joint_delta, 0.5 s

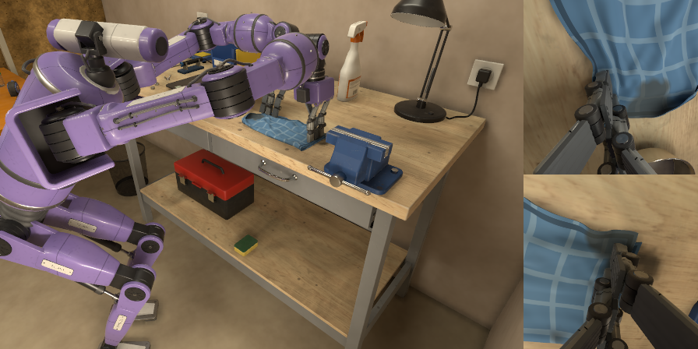R joints 141 38 -87 62 -81 94 10, 732 26 918, 9 -10 -99, 69 -71 13, 0. L joints 130 80 -79 89 120 -97 -3, 607 207 918, -22 -21 -95, -65 -69 31, 0. Torso joints 235. Camera 517 -917 1397, 5 83 -55, 100 -6 0

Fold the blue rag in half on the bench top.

R495496498492497496493500 L499500500498500500498500
